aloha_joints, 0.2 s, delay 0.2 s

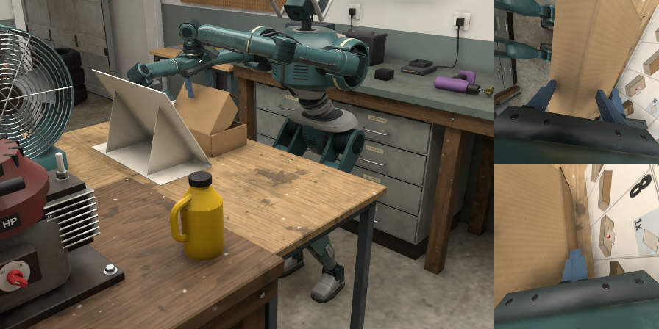R joints 83 21 -73 43 111 -92 -70, 597 -114 67, -17 57 -81, 99 10 -14, 0. L joints 106 -11 -87 44 -72 106 -32, 488 -82 179, -15 0 -99, 99 0 -15, 75. Torso joints 304. Base. Camera 1565 1236 637, -64 -65 -40, -71 70 -1
[1.848, -0.191, -1.514, 0.760, -1.254, 1.848, -0.567, 0.69, 1.456, 0.363, -1.270, 0.757, 1.939, -1.603, -1.218, 0.00, 0.304, 0.000, 0.000, 0.000]

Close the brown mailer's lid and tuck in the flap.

[1.821, -0.147, -1.528, 0.879, -1.275, 1.789, -0.509, 0.68, 1.456, 0.362, -1.270, 0.753, 1.941, -1.607, -1.221, 0.00, 0.304, 0.000, 0.000, 0.000]
